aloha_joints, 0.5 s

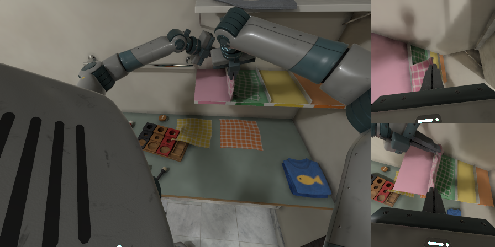R joints 109 4 -86 85 74 -84 48, 703 123 493, 59 12 -80, 49 -84 23, 3. L joints 89 48 -74 87 85 -38 84, 854 219 490, 74 -54 -40, 21 -37 90, 2. Torso joints 755. Base. Camera 110 -83 834, 57 43 -71, 58 -82 -3
[1.545, 0.831, -1.289, 1.511, 1.476, -0.668, 1.459, 0.02, 1.906, 0.070, -1.499, 1.490, 1.289, -1.474, 0.845, 0.02, 0.755, 0.000, 0.000, 0.000]

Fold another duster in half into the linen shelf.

[1.528, 0.765, -1.244, 1.300, 1.614, -0.685, 1.228, 0.01, 1.897, -0.024, -1.525, 1.269, 1.283, -1.417, 0.725, 0.02, 0.754, 0.000, 0.000, 0.000]
